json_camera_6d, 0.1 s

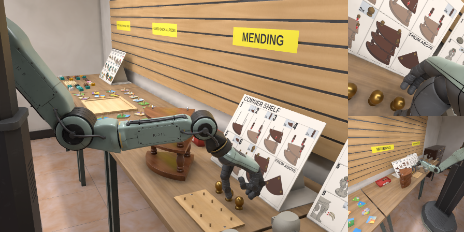R 200 234 1035, 0 96 29, 99 -4 12, 46, tips 19 23 149, 31 89 150, 8 89 150, -13 48 80. Base. Camera 576, 0 -96 -29
{"arm": {"position": [0.200, 0.234, 1.035], "rotation": [-0.128, -0.286, 0.950, 0.992, -0.040, 0.122], "gripper": 0.046, "thumb": [0.019, 0.023, 0.149], "index": [0.031, 0.089, 0.150], "middle": [0.008, 0.089, 0.150], "ring": [-0.013, 0.048, 0.080]}, "base": [0.000, 0.000, 0.000]}

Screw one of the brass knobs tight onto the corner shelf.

{"arm": {"position": [0.200, 0.248, 1.040], "rotation": [-0.128, -0.285, 0.950, 0.992, -0.042, 0.121], "gripper": 0.046, "thumb": [0.019, 0.023, 0.149], "index": [0.031, 0.089, 0.150], "middle": [0.008, 0.089, 0.150], "ring": [-0.013, 0.048, 0.080]}, "base": [0.000, 0.000, 0.000]}
